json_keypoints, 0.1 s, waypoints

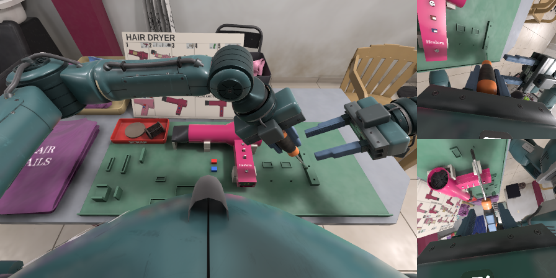R 331 -230 210, 1 84 -55, -100 1 0, 50. L 330 -167 209, -3 -64 -77, 0 -77 64, 29. Base. Head 0 52. Camera 105 0 509, 62 0 -78, 0 -100 0
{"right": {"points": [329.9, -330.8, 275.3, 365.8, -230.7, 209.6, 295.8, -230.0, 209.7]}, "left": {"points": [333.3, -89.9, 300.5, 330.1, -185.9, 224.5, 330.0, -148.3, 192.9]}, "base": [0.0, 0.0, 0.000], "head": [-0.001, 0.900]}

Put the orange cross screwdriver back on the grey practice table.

{"right": {"points": [329.8, -323.7, 271.3, 365.8, -223.6, 205.7, 295.8, -222.9, 205.7]}, "left": {"points": [332.4, -89.8, 302.0, 329.9, -173.9, 215.8, 329.8, -158.5, 203.1]}, "base": [-0.4, -0.1, 0.000], "head": [0.001, 0.897]}
